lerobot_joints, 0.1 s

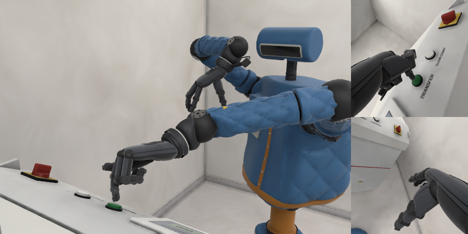R joints 125 4 -81 103 -91 99 -82, 360 68 1415, 0 0 -100, 100 0 0, 96, tips 17 -13 122, 29 106 124, 6 107 125, -18 107 121. L joints -46 129 36 82 46 -36 65, 672 504 1361, 44 37 -82, -87 -7 -50, 0, tips 55 -87 75, 24 -55 124, 6 -40 64, -13 -38 59. Torso joints 551. Camera 684 1092 1688, -20 -94 -28, -98 21 -1
{"right_j1.pos": 125.1, "right_j2.pos": 4.4, "right_j3.pos": -81.3, "right_j4.pos": 103.0, "right_j5.pos": -90.7, "right_j6.pos": 98.8, "right_j7.pos": -81.7, "right_grip.pos": 100, "right_thumb_x.pos": 16.8, "right_thumb_y.pos": -12.6, "right_thumb_z.pos": 122.0, "right_index_x.pos": 29.1, "right_index_y.pos": 105.9, "right_index_z.pos": 123.5, "right_middle_x.pos": 5.6, "right_middle_y.pos": 106.9, "right_middle_z.pos": 124.6, "right_ring_x.pos": -18.0, "right_ring_y.pos": 106.8, "right_ring_z.pos": 121.1, "left_j1.pos": -46.3, "left_j2.pos": 128.6, "left_j3.pos": 36.4, "left_j4.pos": 82.2, "left_j5.pos": 46.3, "left_j6.pos": -36.0, "left_j7.pos": 64.6, "left_grip.pos": 0, "left_thumb_x.pos": 55.4, "left_thumb_y.pos": -86.7, "left_thumb_z.pos": 74.6, "left_index_x.pos": 24.2, "left_index_y.pos": -54.7, "left_index_z.pos": 124.3, "left_middle_x.pos": 5.6, "left_middle_y.pos": -40.4, "left_middle_z.pos": 64.4, "left_ring_x.pos": -13.0, "left_ring_y.pos": -37.7, "left_ring_z.pos": 59.3, "t1.pos": 551.0}

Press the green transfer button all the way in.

{"right_j1.pos": 125.1, "right_j2.pos": 4.3, "right_j3.pos": -81.3, "right_j4.pos": 103.0, "right_j5.pos": -90.7, "right_j6.pos": 98.9, "right_j7.pos": -81.7, "right_grip.pos": 100, "right_thumb_x.pos": 16.8, "right_thumb_y.pos": -12.6, "right_thumb_z.pos": 122.0, "right_index_x.pos": 29.1, "right_index_y.pos": 105.9, "right_index_z.pos": 123.5, "right_middle_x.pos": 5.6, "right_middle_y.pos": 106.9, "right_middle_z.pos": 124.6, "right_ring_x.pos": -18.0, "right_ring_y.pos": 106.8, "right_ring_z.pos": 121.1, "left_j1.pos": -48.0, "left_j2.pos": 128.8, "left_j3.pos": 36.7, "left_j4.pos": 81.0, "left_j5.pos": 45.1, "left_j6.pos": -35.1, "left_j7.pos": 65.7, "left_grip.pos": 0, "left_thumb_x.pos": 55.3, "left_thumb_y.pos": -86.7, "left_thumb_z.pos": 74.5, "left_index_x.pos": 24.3, "left_index_y.pos": -54.8, "left_index_z.pos": 124.3, "left_middle_x.pos": 5.6, "left_middle_y.pos": -40.4, "left_middle_z.pos": 64.3, "left_ring_x.pos": -12.9, "left_ring_y.pos": -37.8, "left_ring_z.pos": 59.2, "t1.pos": 551.0}
